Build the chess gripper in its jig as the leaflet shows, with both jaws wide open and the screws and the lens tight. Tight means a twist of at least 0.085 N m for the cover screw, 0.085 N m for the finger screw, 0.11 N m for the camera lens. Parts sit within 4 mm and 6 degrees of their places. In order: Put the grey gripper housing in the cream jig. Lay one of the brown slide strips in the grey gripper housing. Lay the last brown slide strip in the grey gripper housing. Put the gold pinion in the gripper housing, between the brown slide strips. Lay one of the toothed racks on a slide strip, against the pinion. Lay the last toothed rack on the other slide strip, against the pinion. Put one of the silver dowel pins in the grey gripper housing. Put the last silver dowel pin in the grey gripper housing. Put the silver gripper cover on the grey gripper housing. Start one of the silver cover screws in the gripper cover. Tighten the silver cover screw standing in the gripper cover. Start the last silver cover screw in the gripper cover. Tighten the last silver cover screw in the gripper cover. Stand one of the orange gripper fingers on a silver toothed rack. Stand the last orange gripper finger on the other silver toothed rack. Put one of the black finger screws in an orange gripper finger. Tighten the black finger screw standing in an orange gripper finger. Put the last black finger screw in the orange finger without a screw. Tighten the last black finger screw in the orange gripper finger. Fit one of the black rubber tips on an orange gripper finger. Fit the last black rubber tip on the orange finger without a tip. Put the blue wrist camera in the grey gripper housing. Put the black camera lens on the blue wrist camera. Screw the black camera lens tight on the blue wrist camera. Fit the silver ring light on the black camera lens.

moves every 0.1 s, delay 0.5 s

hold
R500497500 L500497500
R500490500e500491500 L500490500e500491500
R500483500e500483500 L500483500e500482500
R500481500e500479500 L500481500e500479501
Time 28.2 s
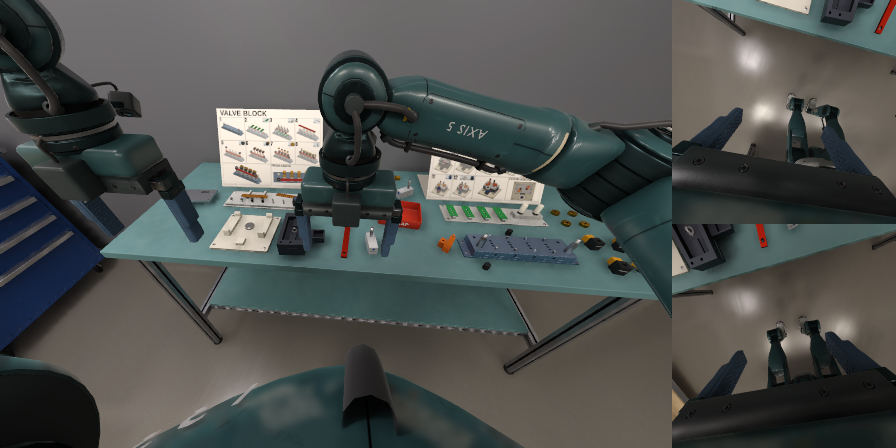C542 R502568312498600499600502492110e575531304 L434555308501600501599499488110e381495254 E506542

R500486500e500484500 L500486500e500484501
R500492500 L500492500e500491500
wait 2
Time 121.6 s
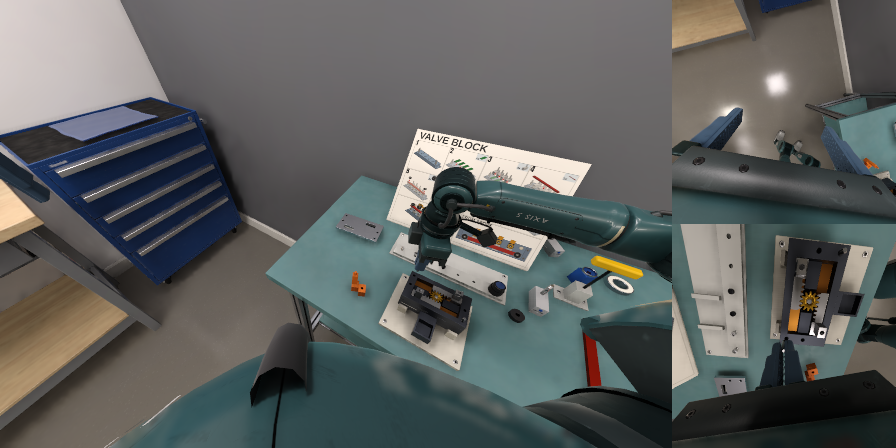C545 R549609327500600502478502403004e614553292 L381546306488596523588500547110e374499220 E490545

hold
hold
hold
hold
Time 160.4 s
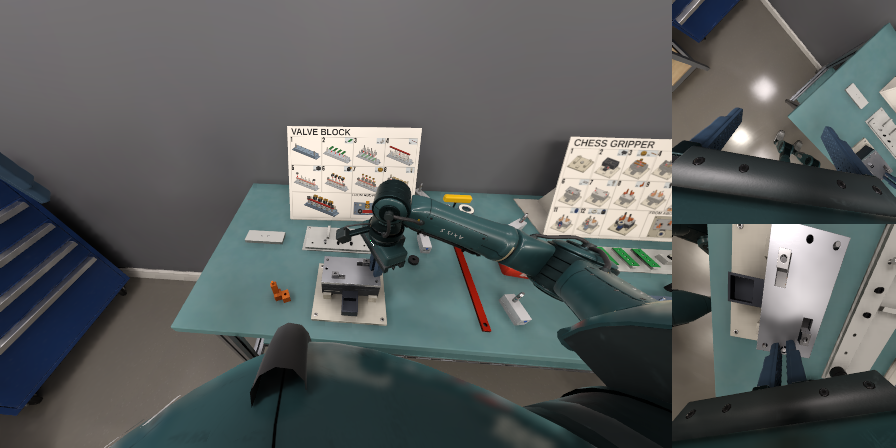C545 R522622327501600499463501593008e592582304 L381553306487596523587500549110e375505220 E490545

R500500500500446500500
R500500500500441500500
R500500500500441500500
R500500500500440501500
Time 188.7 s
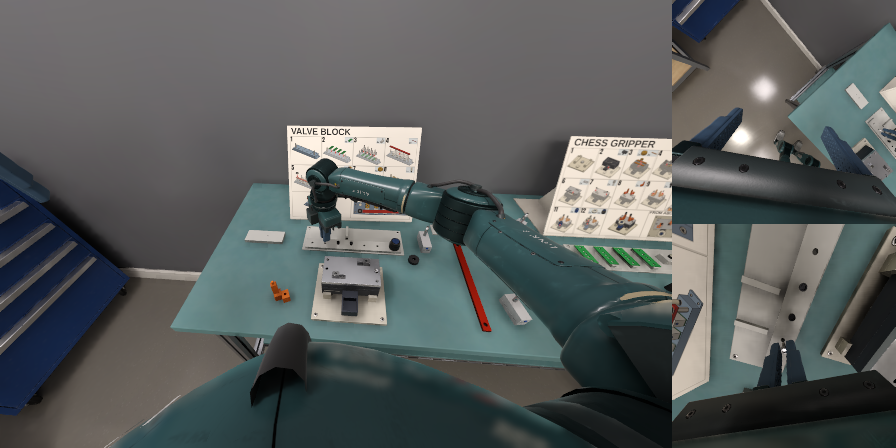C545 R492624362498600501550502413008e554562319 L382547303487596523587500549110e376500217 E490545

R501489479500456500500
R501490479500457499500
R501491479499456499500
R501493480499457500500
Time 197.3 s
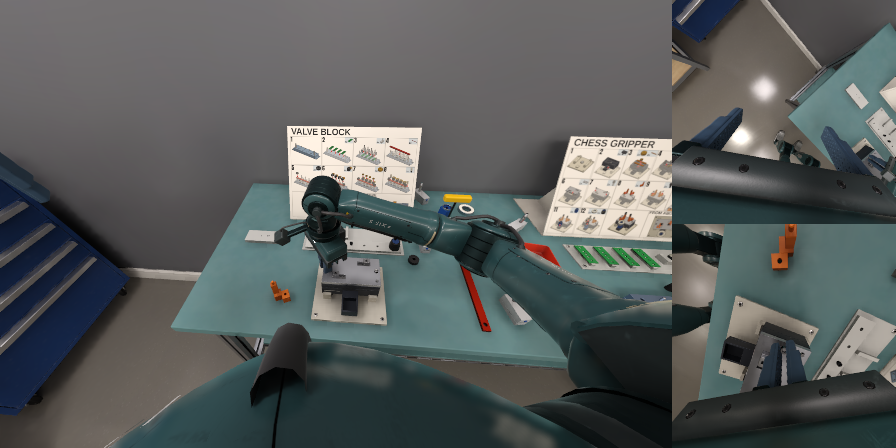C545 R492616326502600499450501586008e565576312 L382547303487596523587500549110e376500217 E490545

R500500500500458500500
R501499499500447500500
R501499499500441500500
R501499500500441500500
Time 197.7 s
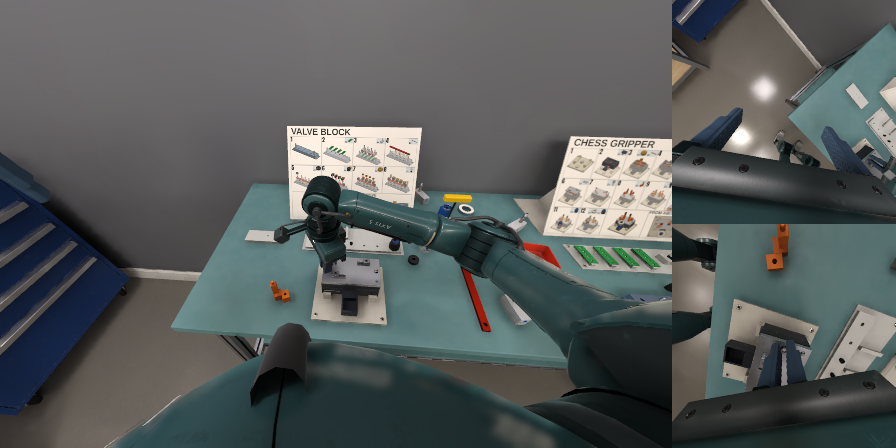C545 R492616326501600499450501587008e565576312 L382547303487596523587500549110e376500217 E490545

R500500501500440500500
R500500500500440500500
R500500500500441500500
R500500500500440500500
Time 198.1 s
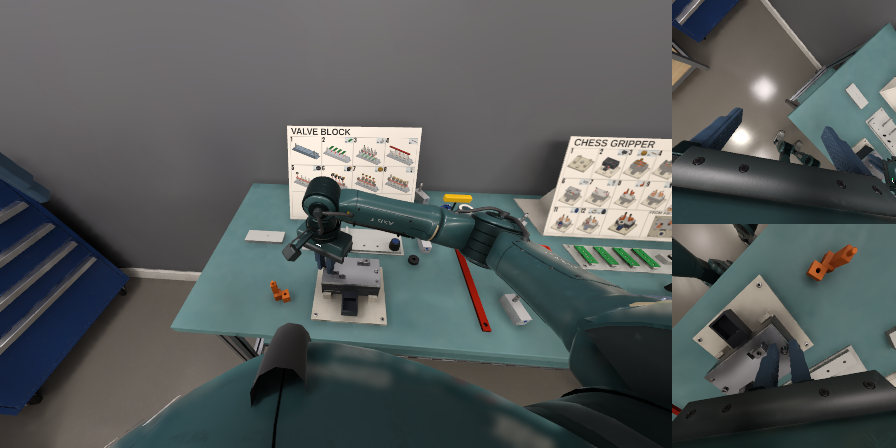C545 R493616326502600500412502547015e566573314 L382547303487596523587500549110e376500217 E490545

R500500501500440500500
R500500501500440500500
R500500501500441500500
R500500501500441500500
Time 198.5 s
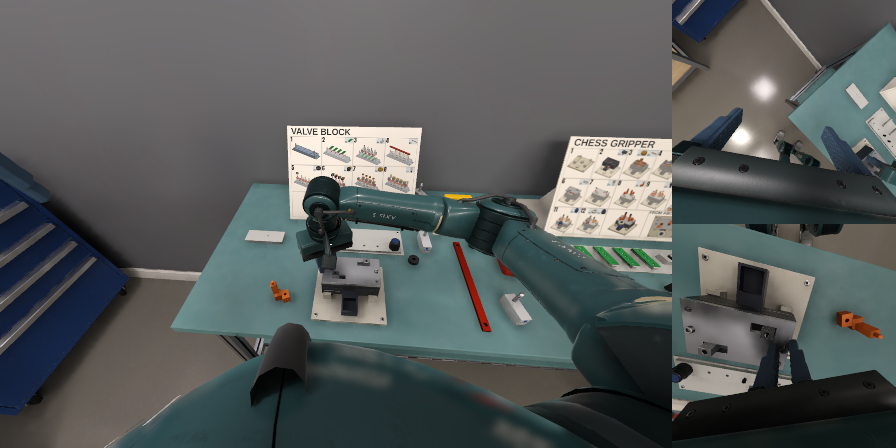C545 R495616327501600502408502461015e567567316 L382547303487596523587500549110e376500217 E490545

R500499501500440500500
R500500500500440500500
R500500500500440500500
R500500500500440500500
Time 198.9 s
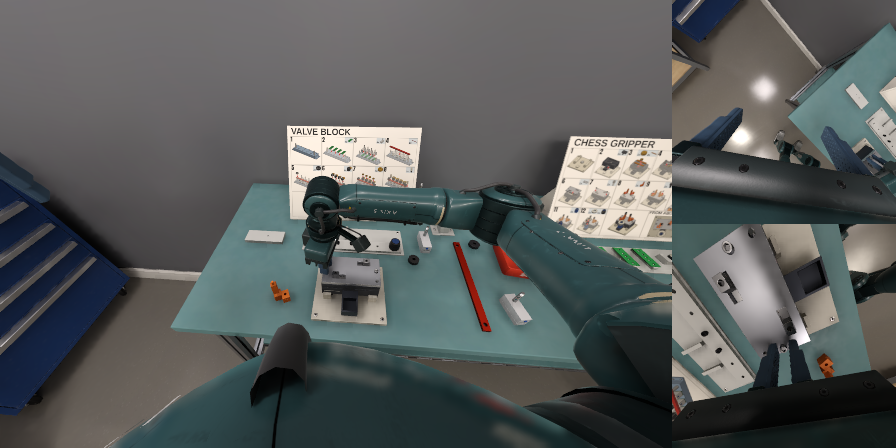C545 R495616329499600502484502401015e568562318 L382547303487596523587500549110e376500217 E490545

R500500500500440499500
R499500500500441500500
R500500500499440500500
R500500500500440500500
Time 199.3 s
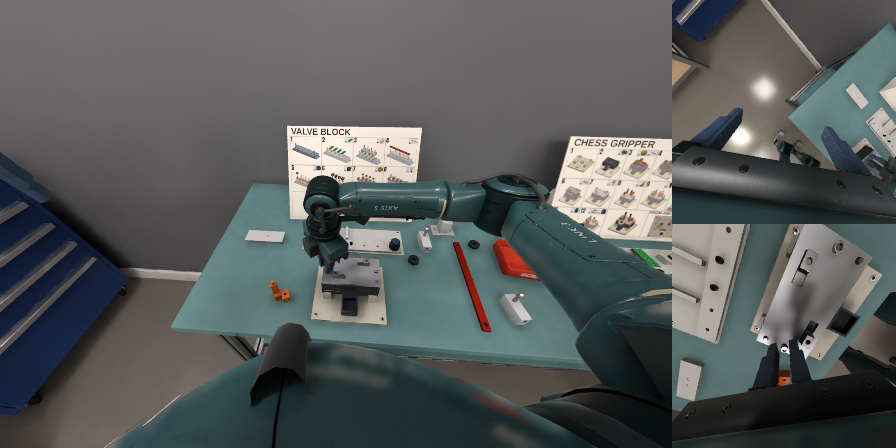C545 R494616330498600501566502425015e568558319 L382547303487596523587500549110e376500217 E490545

R500500500500440500500
R500500500500442500500
R500500500500452500500
R500500500500467500485
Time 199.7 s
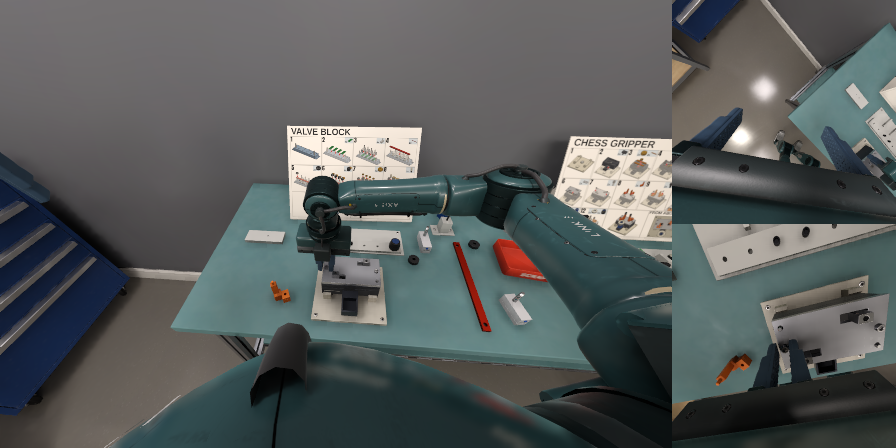C545 R492616330498600499600502505015e568555320 L382547303487596523587500549110e376500217 E490545

R500500500500494500500
R500500500500520500500
R500500500500540500500
R500500500500553500500
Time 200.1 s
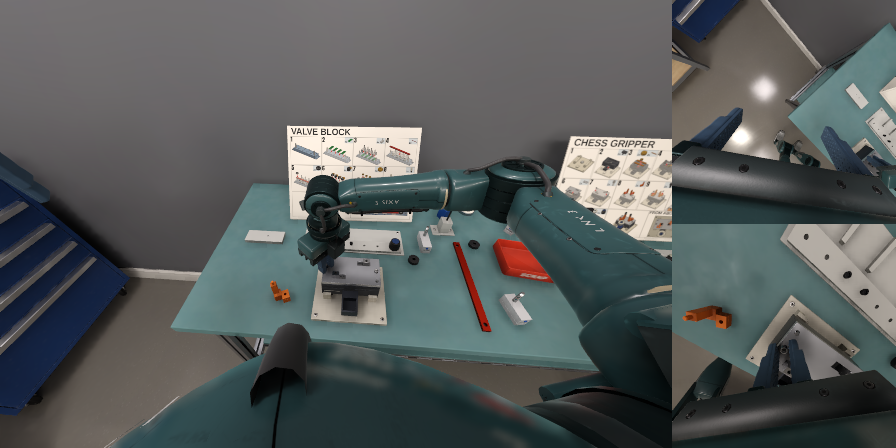C545 R491616329499600498562502579015e568552321 L382547303487596523587500549110e376500217 E490545

R500500500500559500500
R500500500500560500500
R500500500500560500500
R500500499500560500500
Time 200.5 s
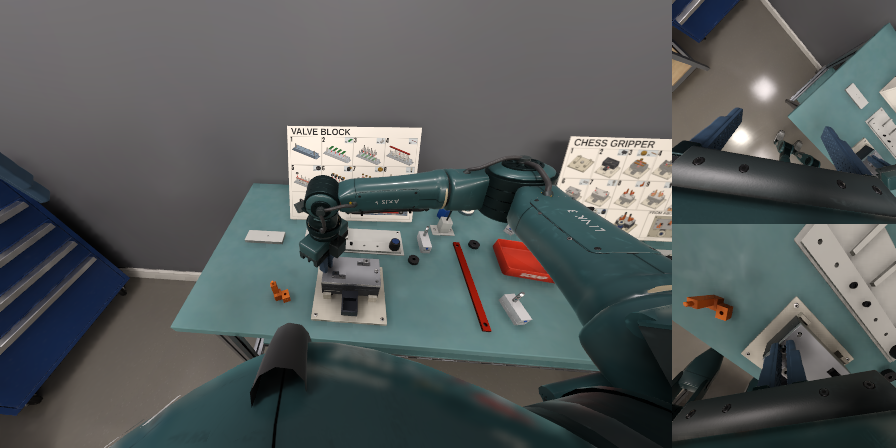C545 R491616329499600498564502577008e568551321 L382547303487596523587500549110e376500217 E490545

R500500499500560500500
R500500499500560500500
R500500499500560500500
R500500499500559500500
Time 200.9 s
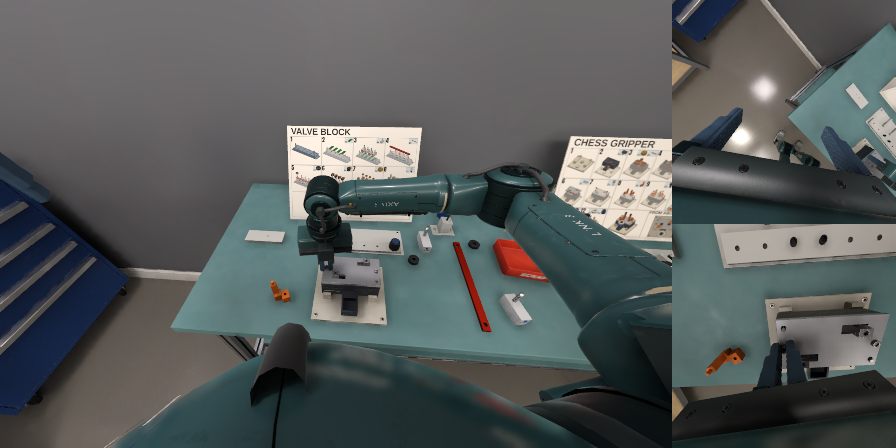C545 R493616330498600499600502501008e568554320 L382547303487596523587500549110e376500217 E490545

R500500499500560500500
R500500499500560500500
R499500499500560501500
R499500499500560501500
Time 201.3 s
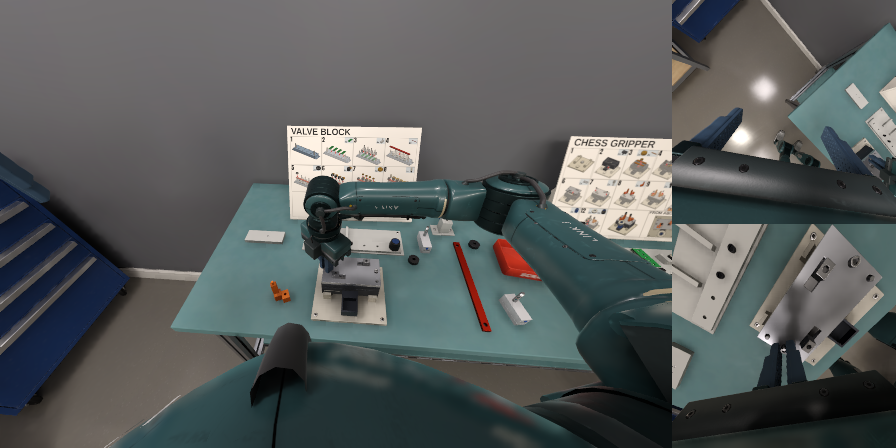C545 R494616330499600501563502422008e568557319 L382547303487596523587500549110e376500217 E490545

R499501500500560500500
R499501500500559500500
R499500500500559500500
R499500500500560500500
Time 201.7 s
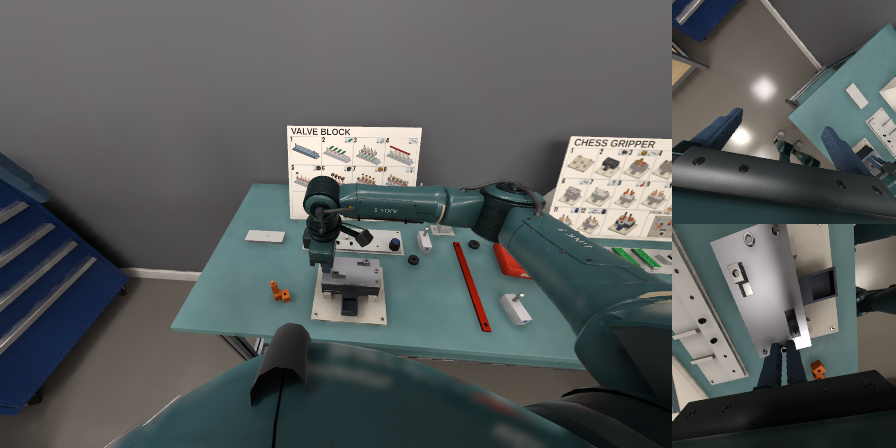C545 R495616328500600502480502402008e568561318 L382547303487596523587500549110e376500217 E490545

R499500500500560500500
R499500500500560500500
R499500500500560500500
R500500500500557500500
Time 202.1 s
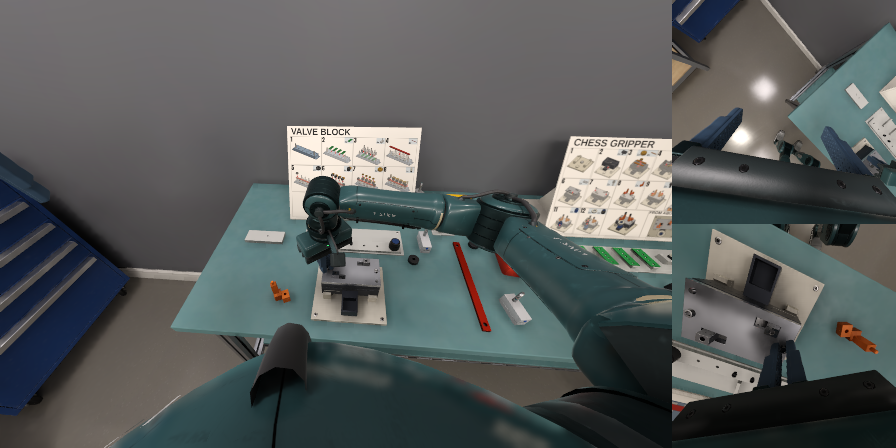C545 R495616327501600502416502445008e568565317 L382547303487596523587500549110e376500217 E490545

R500500500500548500500e497514493
R500500500500535500500
R500500500500518500500
R500500500500506500500
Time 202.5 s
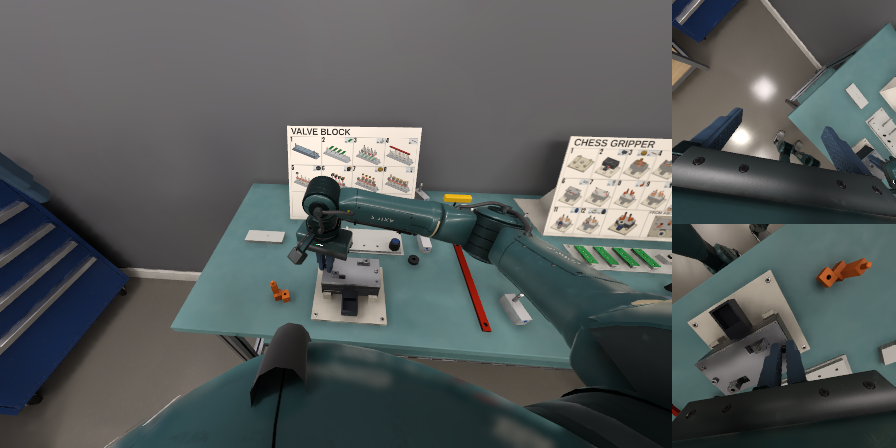C545 R494616326502600500405502531008e567570315 L382547303487596523587500549110e376500217 E490545

hold
hold
R500500499500487500514
R500500499500473500507
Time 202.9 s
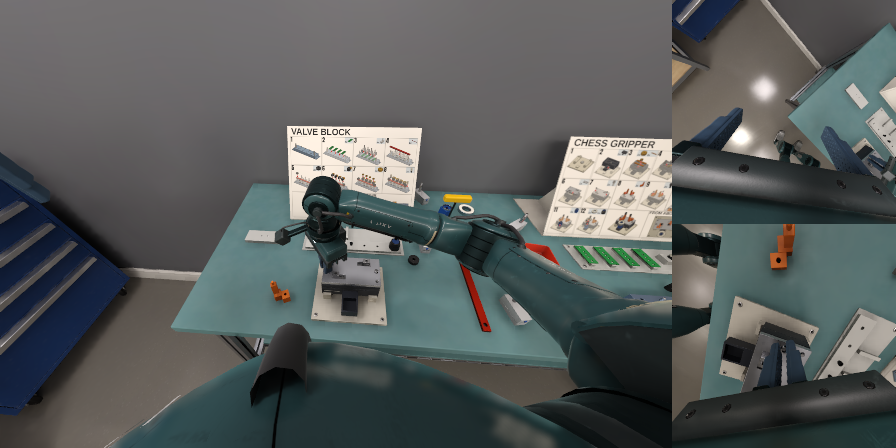C545 R492621329502600499451502587008e565581315 L381552306487596523587500549110e375505220 E490545

R500500500500458500500
R500499501500446500500
R501500500500442500500
R501500500500440500500
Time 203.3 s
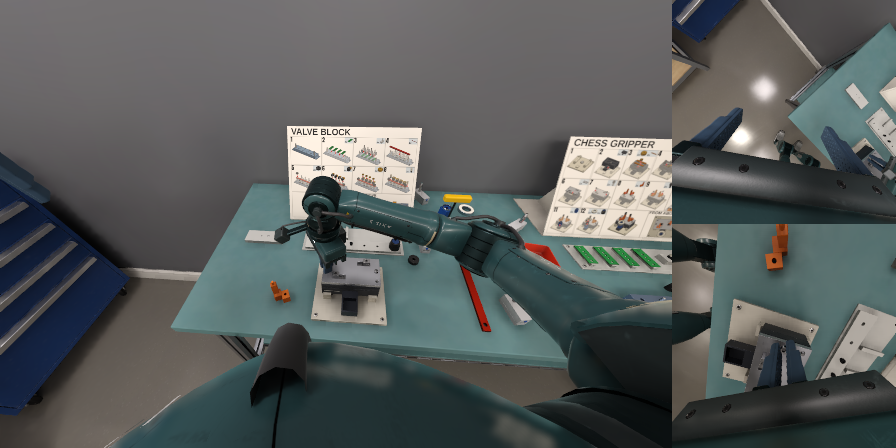C545 R491621329502600499451502587008e564581315 L381552306487596523587500549110e375505220 E490545

R501500500500440500500
R500500500500440500500
R500500500500440500500
R500499500500441501500
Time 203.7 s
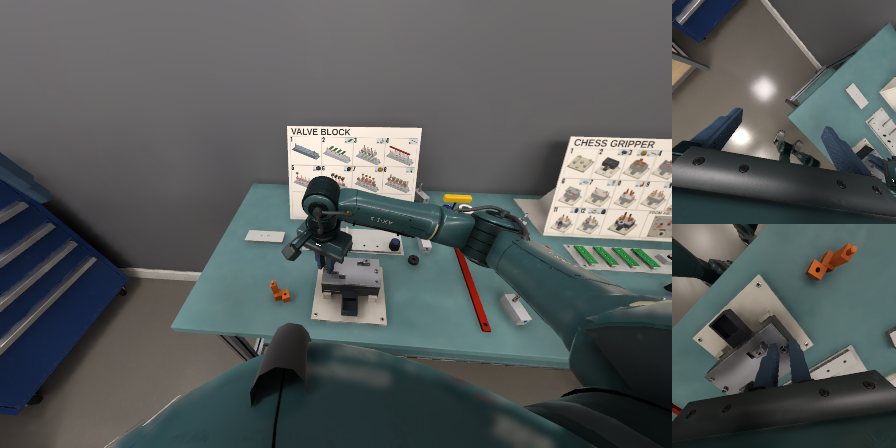C545 R493621329502600500407502537015e565577317 L381552306487596523587500549110e375505220 E490545

R501500500500441500500
R501500500500440500500
R500500501500440500500
R500500501500441500500
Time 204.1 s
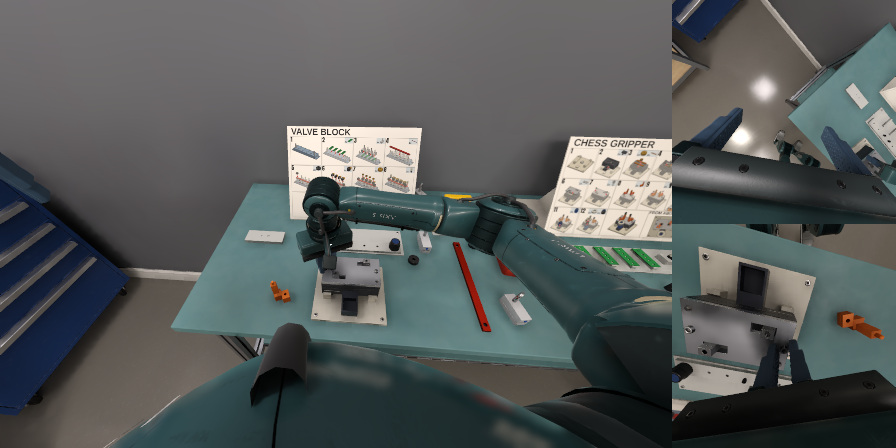C545 R494622329501600502413502451015e567572319 L381552306487596523587500549110e375505220 E490545

R499500501500440500500
R499500500499440500500
R499500500499440500500
R500500501500440500500
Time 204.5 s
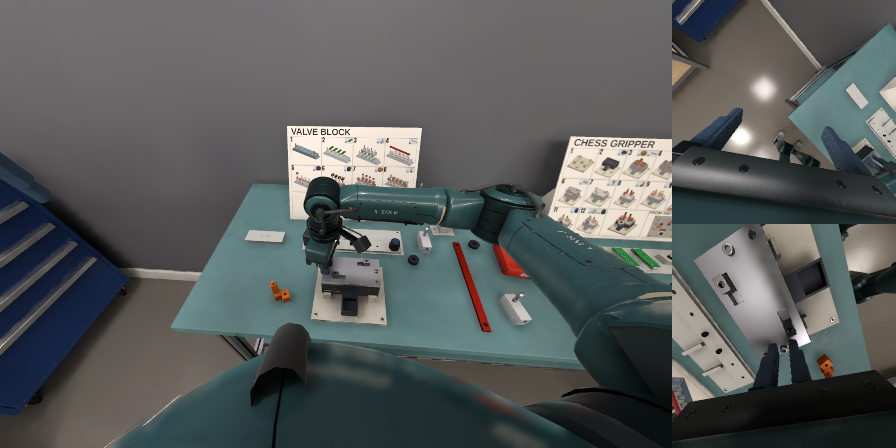C545 R495621331500600502473502404015e567567321 L381552306487596523587500549110e375505220 E490545

R500500500500440500500
R499499500500440500500
R499499500500440500500
R499500500500440500500
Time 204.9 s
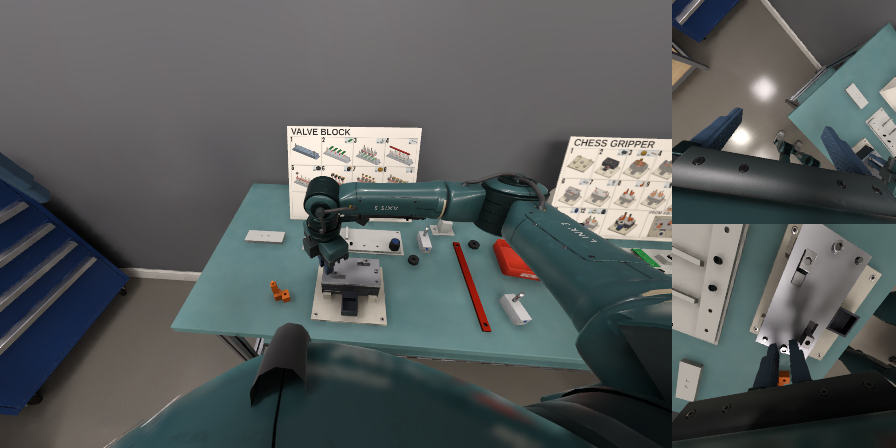C545 R493621333498600500566501425015e567563322 L381552306487596523587500549110e375505220 E490545

R500501500500440500500
R500500500500442500500
R500500500500453500500
R500500499500468500485
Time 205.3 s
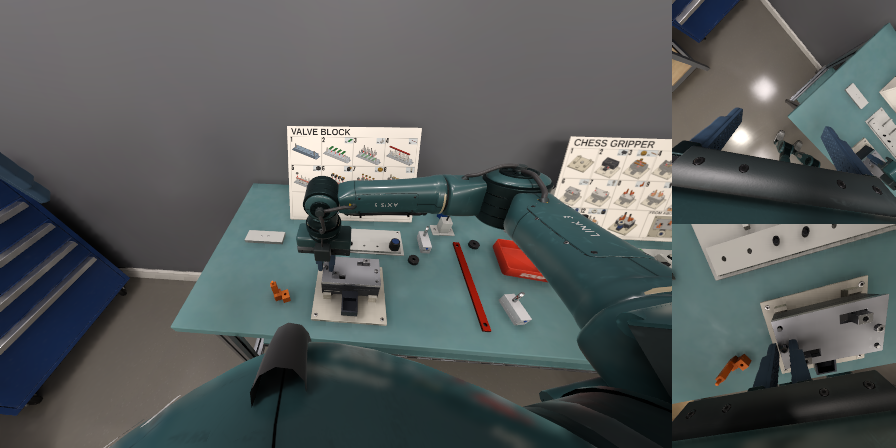C545 R491621333499600499600501505015e567560323 L381552306487596523587500549110e375505220 E490545

R500500500500494500500
R500500500500519500500
R500500500500540500500
R501500500500553500500
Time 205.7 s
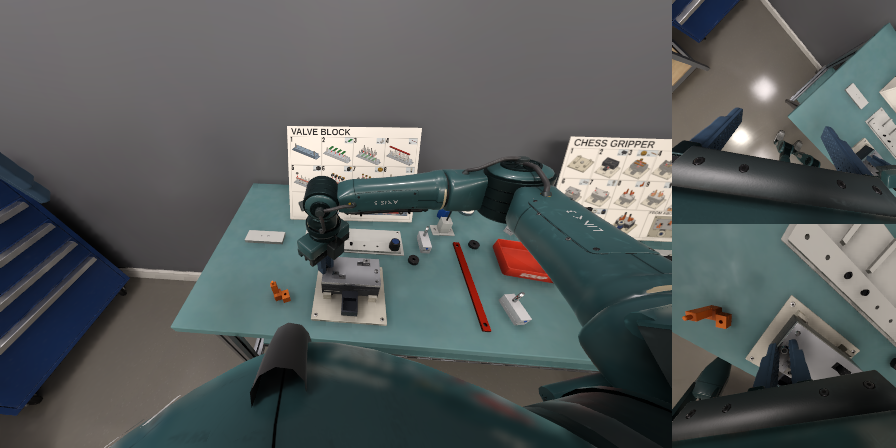C545 R490621331500600498562501579015e566557323 L381552306487596523587500549110e375505220 E490545

R501500500500559500500
R501500500500560500500
R501500500500560500500
R501500500500560500500
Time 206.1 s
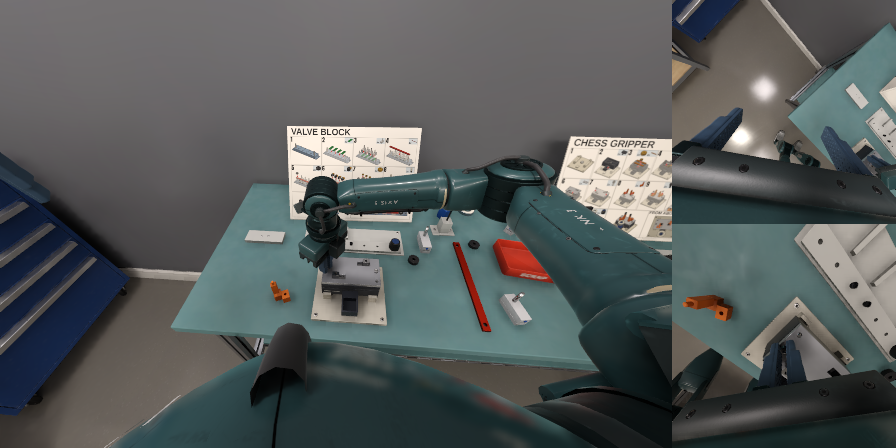C545 R490621331500600498558501582009e566556323 L381552306487596523587500549110e375505220 E490545

R500500500500560500500
R500500500500560500500
R500500500500560500500
R500500500500560500500
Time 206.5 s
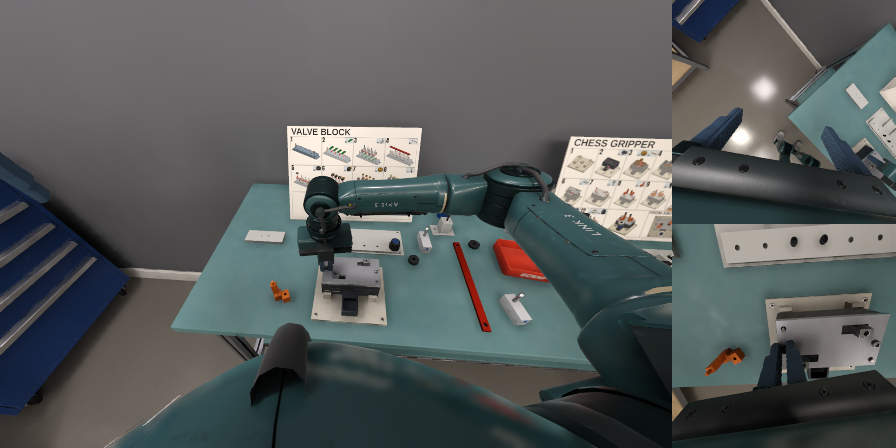C545 R492621333499600499600501501008e567559323 L381552306487596523587500549110e375505220 E490545

R500500500500560500500
R499500500500560500500
R499500500500560500500
R499500500501560500500
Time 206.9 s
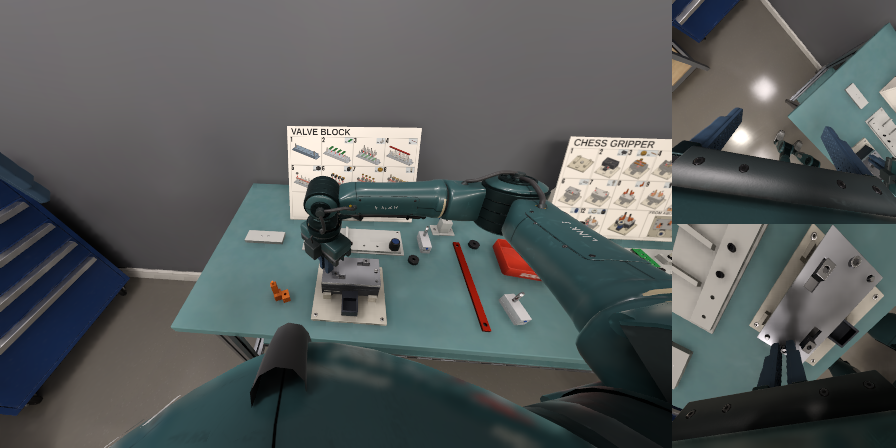C545 R494622333499600501564501423008e567562322 L381552306487596523587500549110e375505220 E490545

R499500500501560500500
R499500500501560500500
R499500500500560500500
R499500500500560500500
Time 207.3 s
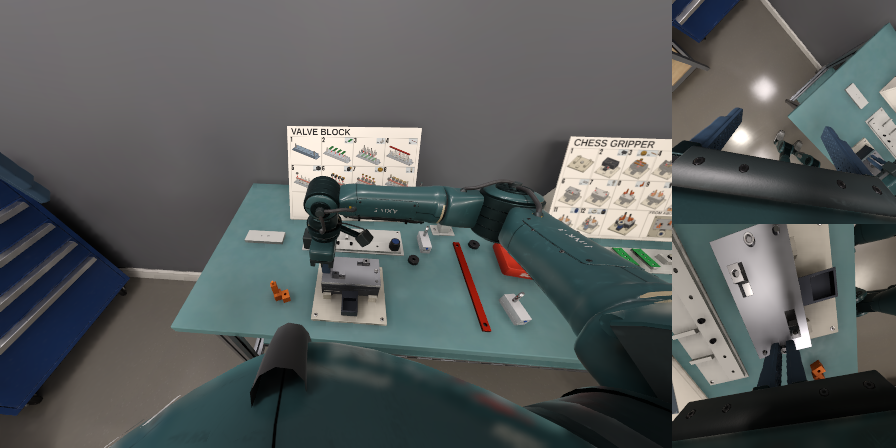C545 R495622331500600501491501400008e567566321 L381552306487596523587500549110e375505220 E490545

R499500500500559500500
R499500500501560500500
R499500500501560500500
R500500500500558500500
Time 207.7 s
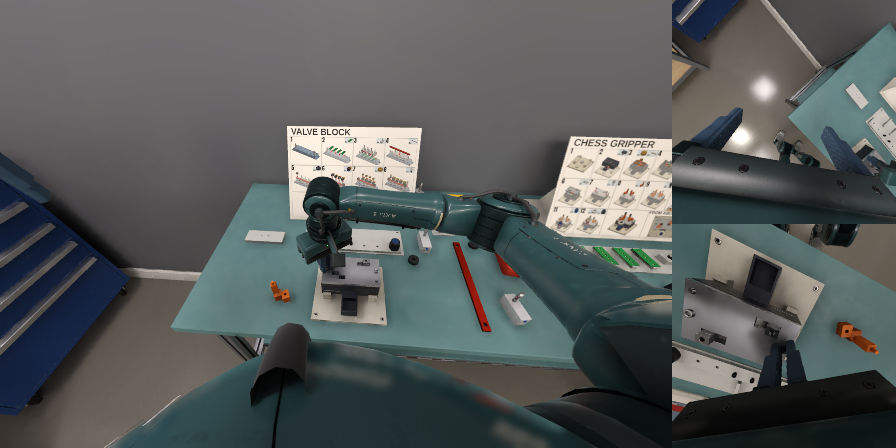C545 R494622330501600502416502445008e567570320 L381552306487596523587500549110e375505220 E490545

R500500500500548500500
R500500500500534500500
R500500499500518500500
R500500499500506500500
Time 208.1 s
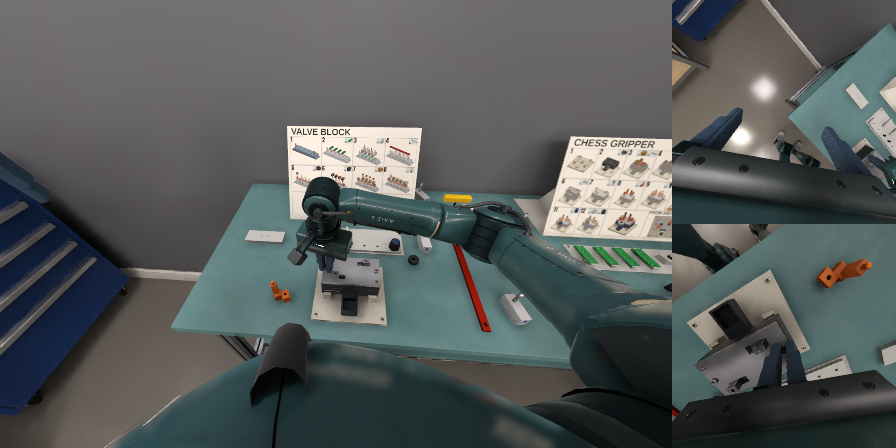C545 R493622329502600500409502541008e566575318 L381552306487596523587500549110e375505220 E490545

hold
hold
R500500499500487500515
R500500499500473500507
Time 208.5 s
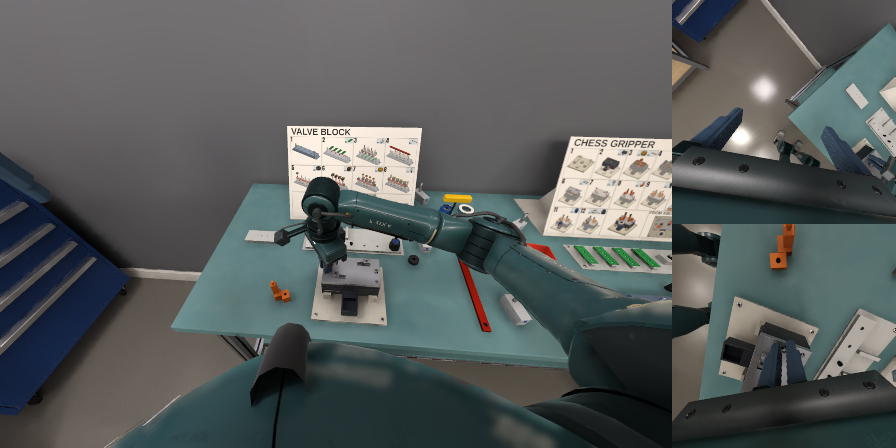C545 R491622329502600499448502585008e565580315 L381552306487596523587500549110e375505220 E490545

R500500500500458500500
R501500500500447500500
R501500501500442500500
R501499500499440500500
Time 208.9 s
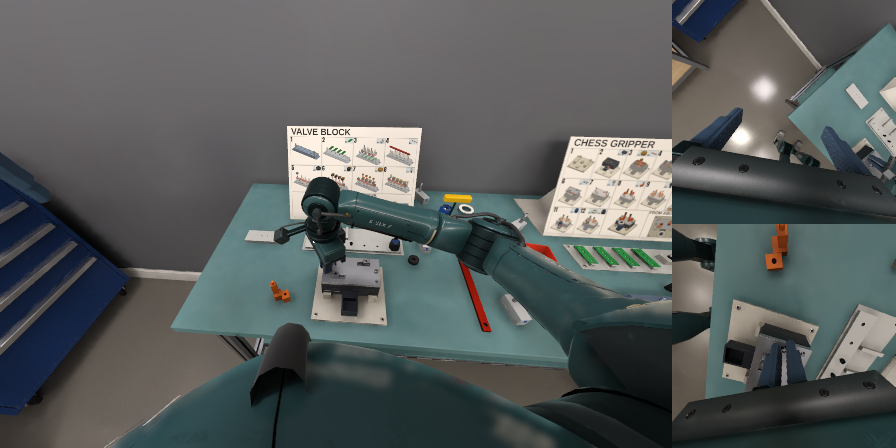C545 R491622329502600499451501587008e565580315 L381552306487596523587500549110e375505220 E490545

R500499500500440500500
R500500500500441500500
R500500500500440500500
R501500501500440500500
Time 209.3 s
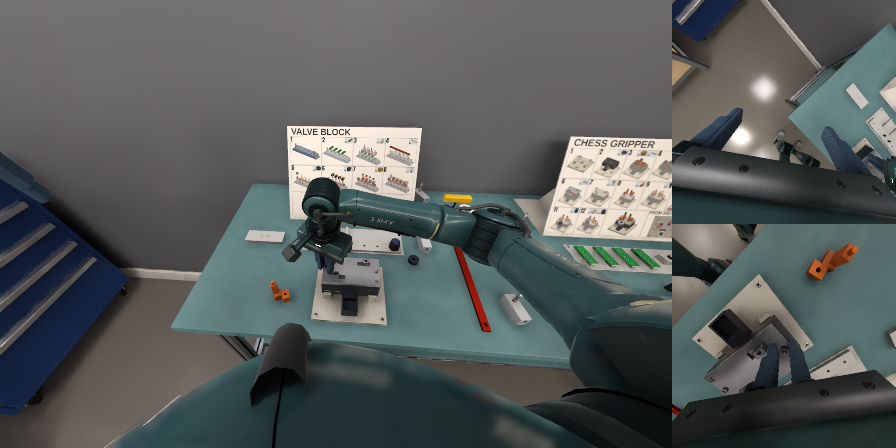C545 R492622328502600500412502547015e566576317 L381552306487596523587500549110e375505220 E490545

R501500501500440500500
R501500500500440500500
R500500500500441500500
R500500501499441500500
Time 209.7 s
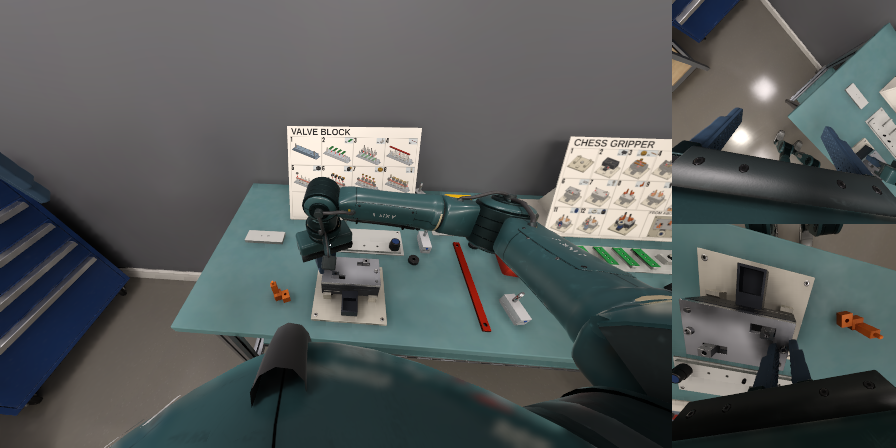C545 R494622329501600502413502451015e567571319 L381552306487596523587500549110e375505220 E490545

R500500501499440500500
R500500500500439500500
R500499500500439500500
R500499500500441500500
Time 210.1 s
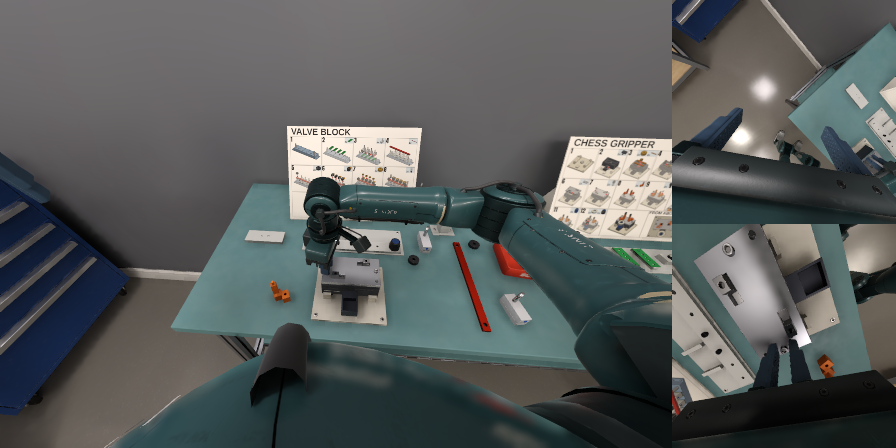C545 R495622331500600502473502404015e567566321 L381552306487596523587500549110e375505220 E490545

R499500500500440500500
R499501500500440500500
R499500500500440500500
R500500500500441500500
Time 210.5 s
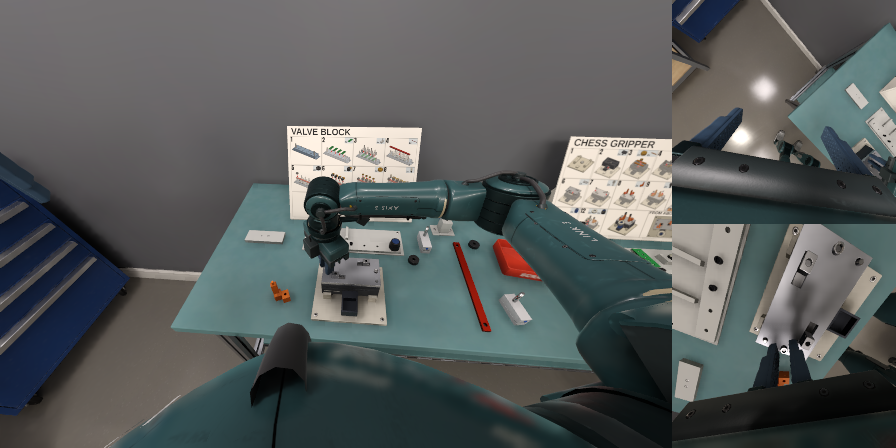C545 R494622332499600501566502425015e567562322 L381552306487596523587500549110e375505220 E490545

R500500500500440500500
R500500500500442500500
R500500500500452500500
R500500500500468500485
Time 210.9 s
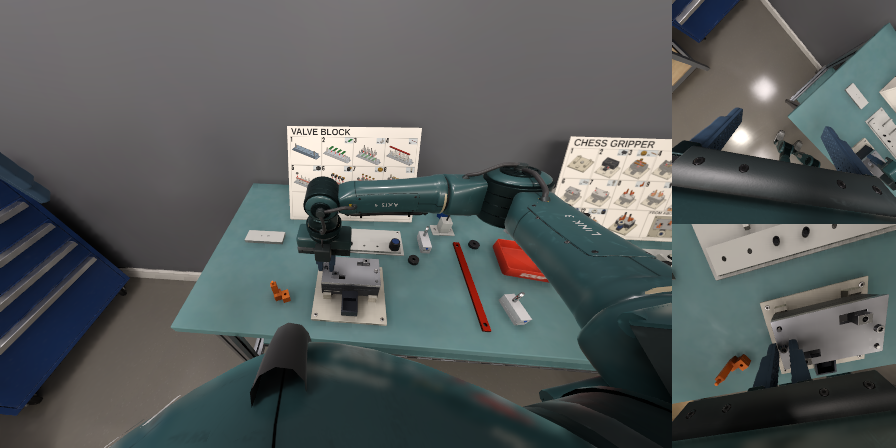C545 R492622332498600499600502505015e567559323 L381552306487596523587500549110e375505220 E490545

R500500500500494499500
R499500500500520499500
R500500500500541500500
R500500500500553501500
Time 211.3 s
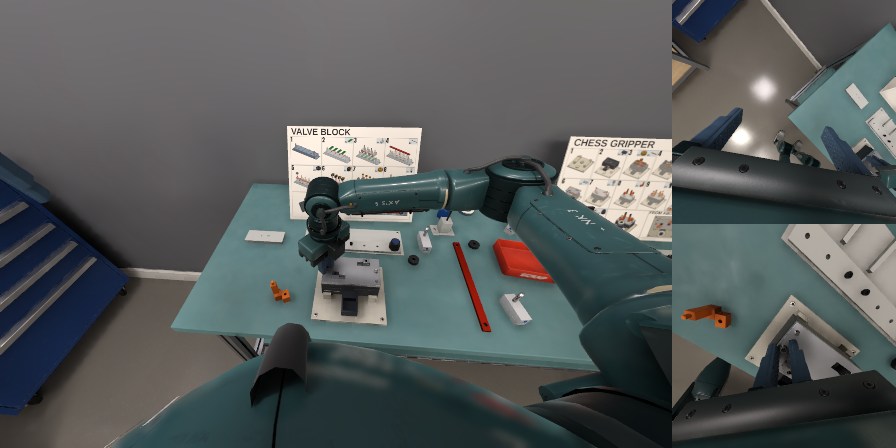C545 R491622331499600498561502579015e567556323 L381552306487596523587500549110e375505220 E490545

R500500500500559500500
R500500500500560500500
R500500500500560500500
R500500500500560500500
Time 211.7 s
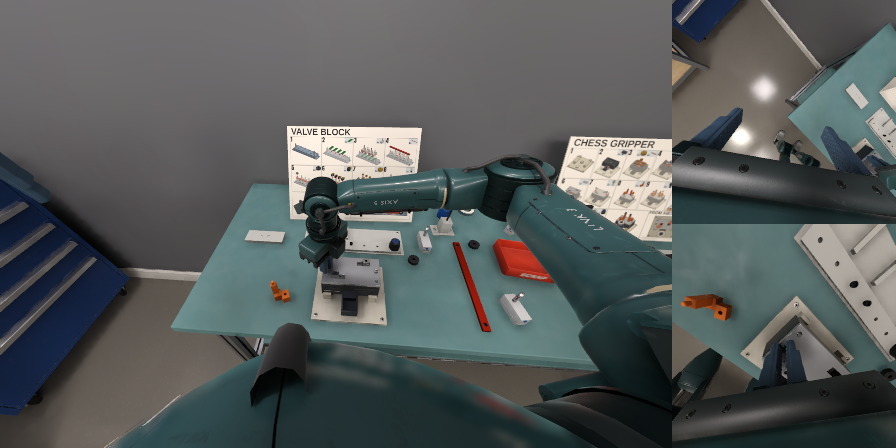C545 R491622331500600498564501577008e566556324 L381552306487596523587500549110e375505220 E490545

R500500500500560500500
R500500501500559500500
R501500500500559500500
R501500500500561500500
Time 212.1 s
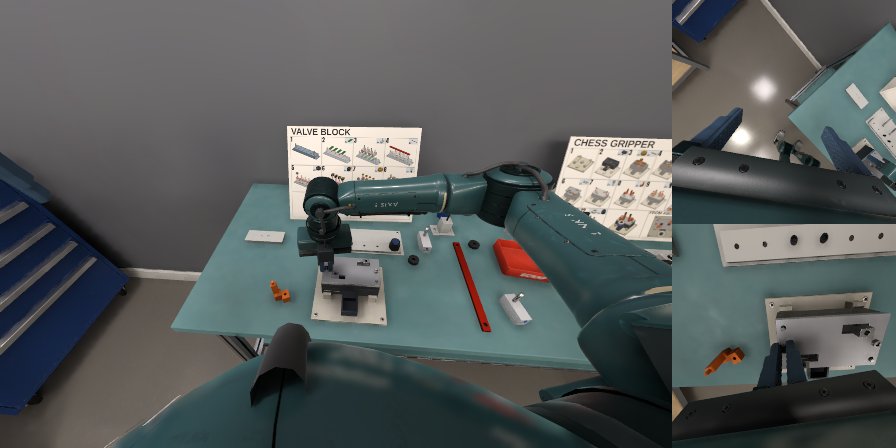C545 R491622332499600499599501512008e567559323 L381552306487596523587500549110e375505220 E490545

R501500500500560500500
R501500500500559500500
R501500500500560500500
R501500499500560499500
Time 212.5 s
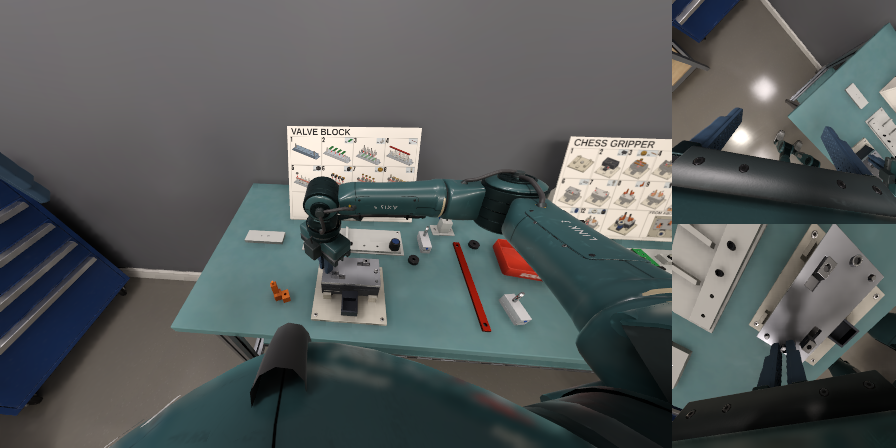C545 R493622332498600500564501423008e567562322 L381552306487596523587500549110e375505220 E490545

R501500499500560499500e498513496
R500500499500560500500
R500500499500560500500
R500500499500560500500
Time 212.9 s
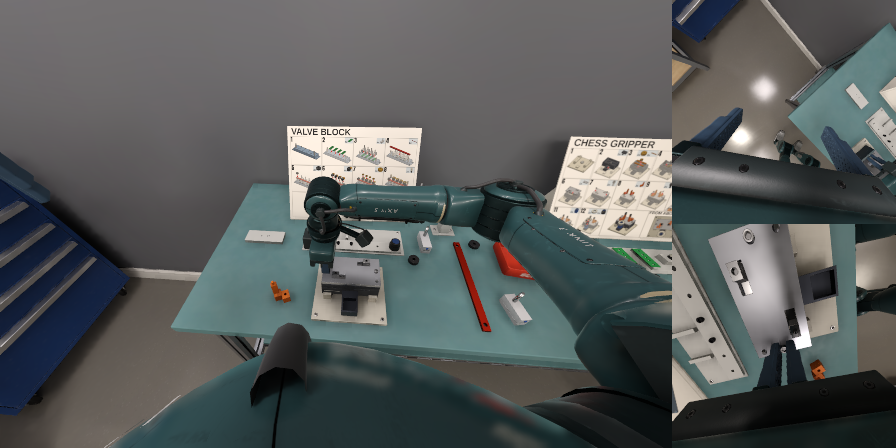C545 R494622331499600501480501402008e567566321 L381552306487596523587500549110e375505220 E490545

R500500500500560500500
R500500500500559500500
R500500500500560500500
R500500500500558500500
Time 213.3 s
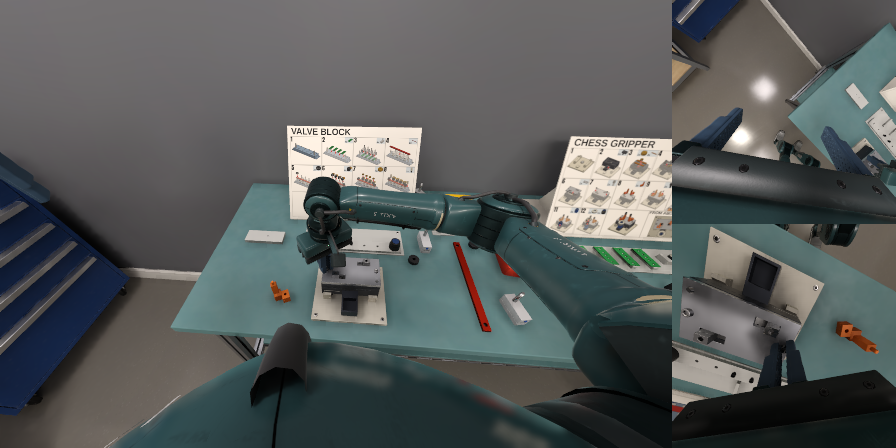C545 R495617327501600502411501455008e568566317 L382547303487596523587500549110e376500217 E490545

R500500500500548500500
R499500500500534500500
R499500500500519500500
hold
